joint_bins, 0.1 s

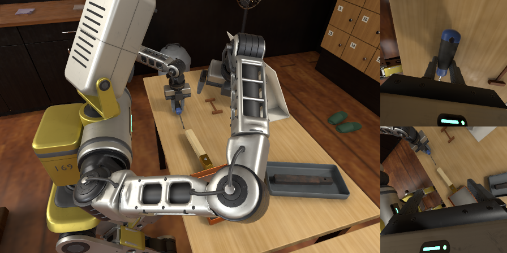R joints 113 27 -72 94 -56 86 5, 371 9 333, -4 52 -86, 95 -25 -20, 110. L joints 72 92 -81 131 -95 83 132, 292 356 25, 0 0 -100, 100 4 0, 30. Torso joints 276. Base. Camera 177 -550 732, 14 73 -67, 98 -18 1

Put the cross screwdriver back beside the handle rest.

128 128 128 128 128 128 128 255 127 128 127 128 127 127 128 0 128 128 128 128
